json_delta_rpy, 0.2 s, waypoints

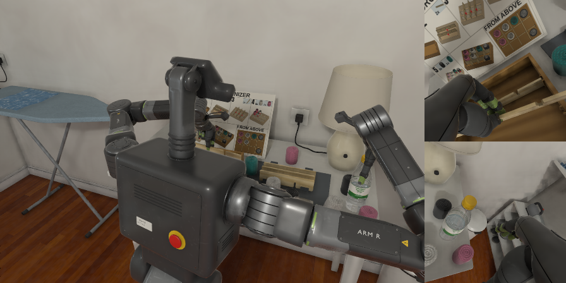R 410 -415 233, 0 0 -100, 86 -50 -1, 96, tips 15 -12 123, 21 106 124, 4 106 125, -13 107 122, -28 104 102. L 459 185 131, -14 -4 -99, -96 -26 14, 0, tips 14 -43 123, 23 -46 124, 5 -50 124, -10 -43 56, -22 -42 51. Camera -417 -391 738, 74 47 -48, 52 -85 -4

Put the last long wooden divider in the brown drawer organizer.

{"right": {"position": {"x": 0.0, "y": 0.4, "z": 0.1}, "thumb": {"thumb_x": -0.1, "thumb_y": 0.0, "thumb_z": 0.0}}, "left": {"position": {"x": -13.7, "y": 23.6, "z": -11.9}, "rotation": {"roll": 0.1, "pitch": 0.2, "yaw": 0.0}, "thumb": {"thumb_x": 6.1, "thumb_y": -30.2, "thumb_z": -16.0}, "index": {"index_x": -4.4, "index_y": 12.4, "index_z": -6.6}, "middle": {"middle_x": -0.2, "middle_y": 12.8, "middle_z": -7.8}, "ring": {"ring_x": -0.1, "ring_y": -0.2, "ring_z": -0.3}, "little": {"little_x": 0.4, "little_y": 0.0, "little_z": 0.0}}}
